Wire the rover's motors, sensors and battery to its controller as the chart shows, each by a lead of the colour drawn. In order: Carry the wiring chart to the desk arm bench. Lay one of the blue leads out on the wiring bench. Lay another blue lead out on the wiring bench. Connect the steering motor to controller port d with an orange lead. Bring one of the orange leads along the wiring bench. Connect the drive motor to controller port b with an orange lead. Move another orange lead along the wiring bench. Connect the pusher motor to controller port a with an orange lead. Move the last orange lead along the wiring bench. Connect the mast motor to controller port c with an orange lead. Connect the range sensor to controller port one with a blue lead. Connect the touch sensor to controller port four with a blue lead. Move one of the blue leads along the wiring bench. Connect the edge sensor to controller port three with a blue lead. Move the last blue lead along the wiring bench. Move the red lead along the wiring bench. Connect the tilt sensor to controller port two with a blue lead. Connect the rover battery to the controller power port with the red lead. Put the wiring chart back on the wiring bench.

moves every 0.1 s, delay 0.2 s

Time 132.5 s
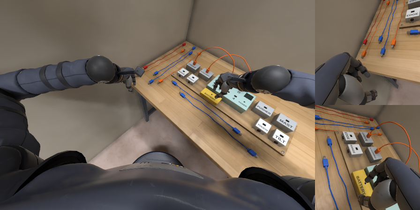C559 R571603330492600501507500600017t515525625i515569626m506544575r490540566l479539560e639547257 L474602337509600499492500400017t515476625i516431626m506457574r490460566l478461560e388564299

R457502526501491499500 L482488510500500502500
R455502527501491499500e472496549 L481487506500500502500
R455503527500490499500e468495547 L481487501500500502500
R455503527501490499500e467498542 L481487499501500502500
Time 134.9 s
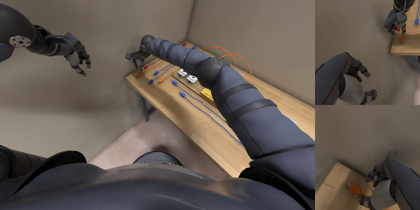C559 R474620389500600499437501577017t515525625i515569626m506544575r490540566l479539560e546561316 L431576338492600500492500400017t515476625i516431626m506457574r490460566l478461560e369549269

hold
hold
L499500499
hold
hold
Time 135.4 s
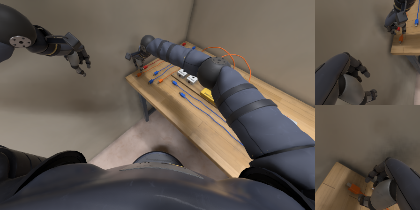C559 R474620389500600500437500578017t515525625i515569626m506544575r490540566l479539560e546561316 L431576338492600500492500400017t515476625i516431626m506457574r490460566l478461560e369549269

hold
R500512501t500504499i500496499
R499524502t501508498i501492498m500500498r500501498l500500498
R498527501t500503500i500498500m500500499r500501500l500499500
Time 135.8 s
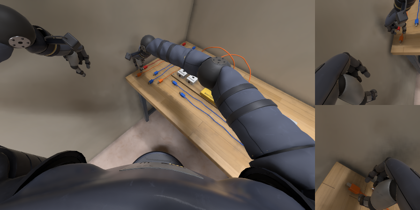C559 R474620390500600500437500578017t515525625i515569626m506544575r490540566l479539560e546562315 L431577338492600500492500400017t515476625i516431626m506457574r490460566l478461560e368549269

R499522501t500504499i500497499m500500499r500500499l500500499
R500512500t500507498i500493498m500500497r500500497l500500498
Rt500499500i499500500m500500501r500500501l500500501
Rt500501500i500498500m500499500r500500501l501500500
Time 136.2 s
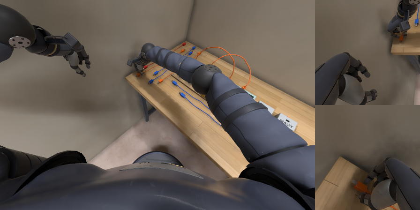C559 R474630390500600500437500578009t515530624i516564625m506544573r490540565l479539559e542567314 L431577338492600500492500400017t515476625i516431626m506457574r490460566l478461560e369549269

R501500500t501505499i501494499m500500497r500501498l500501498
Rt501508498i501492498m500500497r500500497l501500497
R500500500t501508498i501493498m500500497r500500497l501500497
Ri501493498m500500497r500500497l501501498
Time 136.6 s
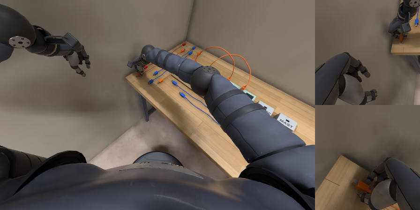C559 R474631390500600500437500578005t515532623i516561624m506543572r490541564l479539558e542568314 L431577338492600500492500400017t515476625i516431626m506457574r490460566l478461560e368549269

Rl500500498
Rm500500497r500500497l500500498
Rt500508498m500500497r500501497l500500498
R500498499t500510497i501491497m500500497l500501498
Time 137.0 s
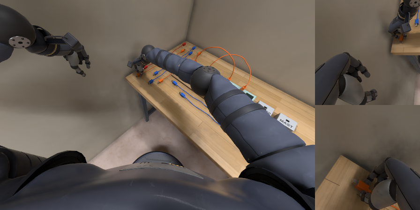C559 R474631390500600500437500578004t515533623i516560624m506544567r490541560l479540554e542568314 L431577338492600500492500400017t515476625i516431626m506457574r490460566l478461560e368549269

R498488496t501513496i502488496m500501498
R496476493i502487496m500501498r499501499l500501499
R495465490t502513496m500501499r499501499l500501499
R495457488e515474506
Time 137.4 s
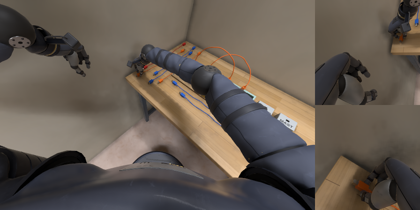C559 R473629389500600500437500578003t515534623i516560624m507544564r490541557l479541552e543567314 L431577338492600500492500400017t515476625i516431626m506457574r490460566l478461560e368549269

R494451487500499500500t502514496i502486495r500501499e513469505
R495449487e508469505
R495448488499499500500e507472502
R497447489499498500500e506473500
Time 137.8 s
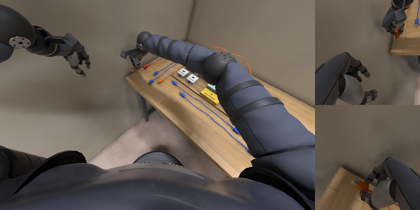C559 R470608384500600501436499577003t515534623i516560624m507545563r490543556l478542551e550553317 L431577338492600500492500400017t515476625i516431626m506457574r490460566l478461560e368549269

R498447490500498500500e503473500
R499448491500498500500e502472498
R502448489499496500500e505474497
R506449486499494500500e509475497
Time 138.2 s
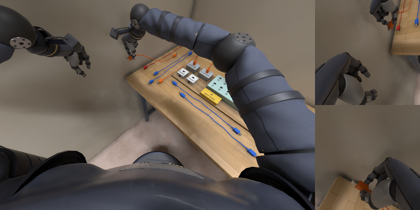C559 R469588380500600501435500576003t515534623i516560624m507545563r490543556l478542551e552544317 L431577338492600500492500400017t515476625i516431626m506457574r490460566l478461560e368549269

R513453481500491500500e520475496
R520459475500488500500e529479496
R527469469499485500500e537487496
R532479465499483500500
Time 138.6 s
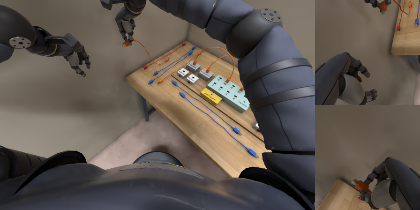C559 R472566374500600501428500570003t515534623i516560624m507545563r490543556l478542551e557532316 L431577338492600500492500400017t515476625i516431626m506457574r490460566l478461560e369549269

R535488464499482500500
R536495463499481500500
R536501463499481500500
R537505463499481499500
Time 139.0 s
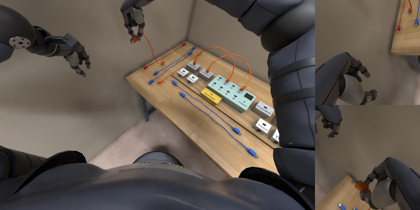C559 R485556359500600501414499551003t515534623i516560624m507545563r490543556l478542551e575530314 L431577338492600500492500400017t515476625i516431626m506457574r490460566l478461560e368549269

R537508463499481499500e540514487
R537510463499481500500e539516485
R537512463499482500500e536518484
R538515463499482500500e534518482
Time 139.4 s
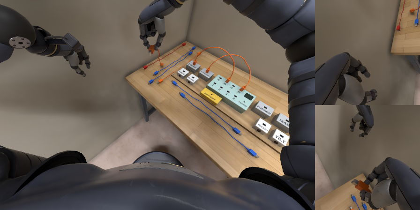C559 R501557343500600501403500525003t515534623i516560624m507545563r490543556l478542551e593535309 L431577338492600500492500400017t515476625i516431626m506457574r490460566l478461560e368549268

R537517464499482500500
R537519465499483499500
R536522466499484499500
R536523466499484500500
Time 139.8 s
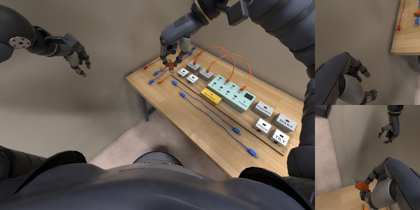C559 R517563327500600501400500498003t515534623i516560624m507545563r490543556l478542551e609543301 L431577338492600500492500400017t515476625i516431626m506457574r490460566l478461560e368549269

R536525467498485500500
R535526467499485500500
R535528468499485499500e526514466
R535528469499486499500e525511463
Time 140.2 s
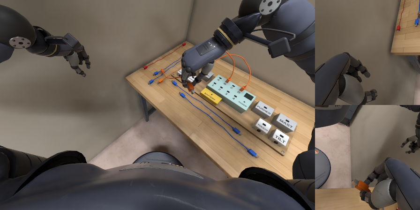C559 R532572312500600501403500475003t515534623i516560624m507545563r490543556l478542551e621552289 L431577338492600500492500400017t515476625i516431626m506457574r490460566l478461560e368549269

R535529471499487500500e522509461
R535530472499488500500e520507459
R534532473499489500500e518504458
R534533474499489499500
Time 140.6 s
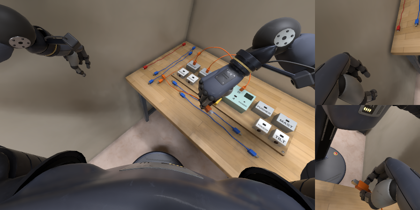C559 R548584299500600501411500455003t515534623i516560624m507545563r490543556l478542551e632557273 L431577338492600500492500400017t515476625i516431626m506457574r490460566l478461560e368549269

R533534476500490499500
R532536477500492500500
R531538478500493500500
R529539479500494499500
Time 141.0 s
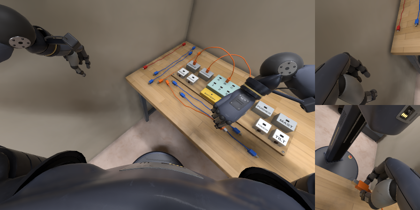C559 R562599288500600500419500441003t515534623i516560624m507545563r490543556l478542551e639558254 L431577338492600500492500400017t515476625i516431626m506457574r490460566l478461560e368549269

R524538478500495499500
R518537476500496500500
R511533474500497500500 L500500500
R505527475
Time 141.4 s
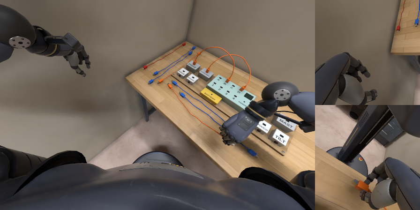C559 R575616278500600500425500434003t515534623i516560624m507545563r490543556l478542551e642555239 L431577338492600500492500400017t515476625i516431626m506457574r490460566l478461560e368549269

R502521480
R501516485
R500509492500499500500
hold
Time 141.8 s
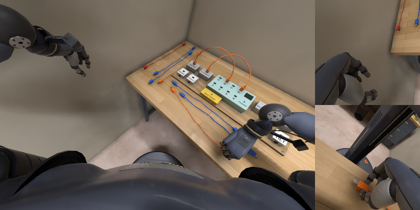C559 R578628268500600500427500432003t515534623i516560624m507545563r490543556l478542551e642552233 L431577338492600500492500400017t515476625i516431626m506457574r490460566l478461560e368549269

R500500500
hold
hold
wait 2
R500500501
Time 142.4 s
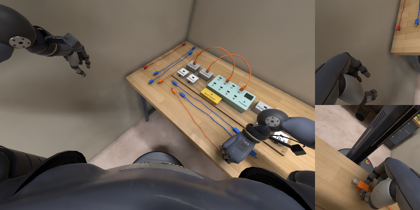C559 R578631265500600500427500431003t515534623i516560624m507545563r490543556l478542551e642552232 L431577338492600500492500400017t515476625i516431626m506457574r490460566l478461560e368549269

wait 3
Rt501507498i501493498
Rt499500500i500499500
Rt500499500i500501500
Rt500498500i500503500
Rt500498500
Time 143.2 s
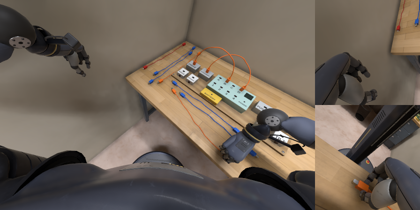C559 R578631266500600500427500431006t515532624i516561625m507545563r490543556l478542551e642552232 L431577338492600500492500400017t515476625i516431626m506457574r490460566l478461560e368549269

Rt500498500i500502500
Rt500497500m500500502r500499502l500499501
Ri499502500m500500504r500497503l501497503
Rt500497500i499502500m500499504r500498506l501498505
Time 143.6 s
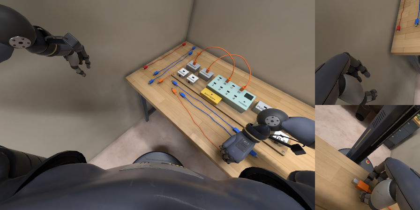C559 R578631266500600500427500431009t515530624i516564625m507545563r490543556l478542551e642552232 L431577338492600500492500400017t515476625i516431626m506457574r490460566l478461560e368549269

Rt500498501m500499507r500499504
Ri500501501m500500504r500500503l500500502
Rm500501504r500500502l500500502
Rm500500502r500500502
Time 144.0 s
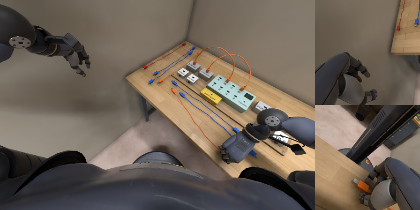C559 R578631266500600500427500431013t515527624i515566625m507543570r490540562l479539556e642552233 L431577338492600500492500400017t515476625i516431626m506457574r490460566l478461560e368549269

R501494505500502500500t500497500i500502500m500500502r500500502l500500502 L503504500
R504485514500505500500m499500502r500500502 L509511501500500498500
R503478521499512500500r500500502l501500502 L513518502500500496500
R498474521498522500500m500500502 L515522502500500496500
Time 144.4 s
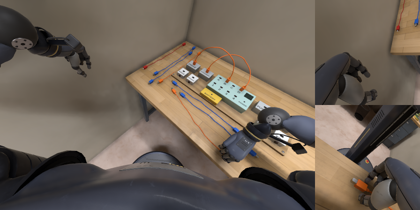C559 R578629267500600500426500433015t515526625i515568626m507544572r490540564l478539558e642552232 L432578338492600500492500400017t515476625i516431626m506457574r490460566l478461560e368549269

R495475521499529501500 L515521502500500496500
R494480522499531501500 L513517502500500497500
R495484524499531501500 L511514502500500497500
R496487526499531501500 L510512502500501497500
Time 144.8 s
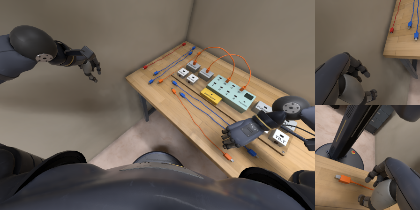C559 R578618277499600499407499462017t515524625i515569626m506544574r490540566l479539560e642548229 L438587339498600500492500400017t515476625i516431626m506457574r490460566l478461560e369551271

R497488528499531501500 L508511502500500498500
R497489529499531501500 L507510501500500498500
R498490531499531500500 L506510501500500498500
R499492532499531500500 L506509501500500498500
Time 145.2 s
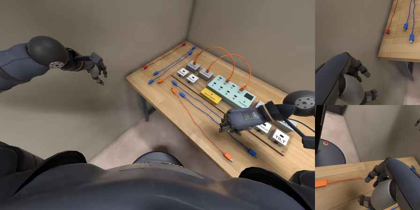C559 R576612288497600497400497508017t515524625i515569626m507544575r490540566l479539560e642546226 L443592340501600500492500400017t515476625i516431626m506457574r490460566l478461560e370553274

R499492533500531501500 L506508501
R499492534500531501500 L506508500500500499500
R500493534499531500500 L506508500500500498500
R500494535499531500500 L505507500
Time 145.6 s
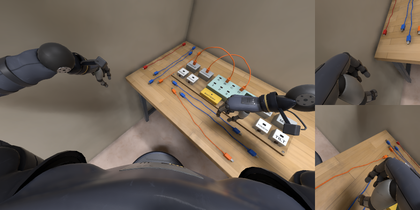C559 R575609303495600497415497553017t515524625i515569626m507544575r490540566l479539560e642546228 L445596341504600500492500400017t515476625i516431626m506457574r490460566l478461560e371555275

R500494535499531500500 L505507500500500499500
R499494534499531500500 L505507500500500499500
R498494531500531500500e498512529 L505507500500500498500
R495495525500531500500 L505506499
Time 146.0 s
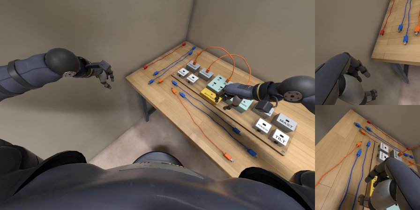C559 R575606318493600497448498585017t515524625i515569626m507544575r490540566l479539560e642551235 L448599341506600500492500400017t515476625i516431626m506457574r490460566l478461560e371556276

R492495518499531500500 L505506497500500499500
R491496513499531500500 L505506496499500499500
R493496510500525499500 L504505497
R496498505500512499500 L502502499500500499500
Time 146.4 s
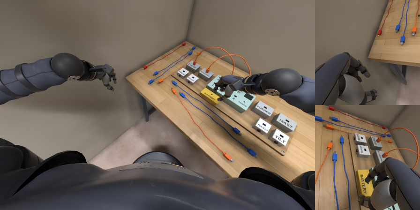C559 R572604328491600500492500600017t515524625i515569626m507544575r490540566l479539560e641557248 L450602340508600499492500400017t515476625i516431626m506457574r490460566l478461560e372557277

hold
hold
R500500499500500500500
hold
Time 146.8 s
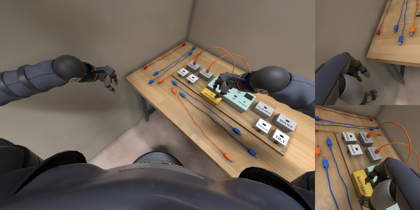C559 R571603330491600501508500600017t515524625i515569626m507544575r490540566l479539560e639561256 L451603339509600499492500400017t515476625i516431626m506457574r490460566l478461560e372558278

R500500500
B496500495
B487500481
R501499498 B475501464
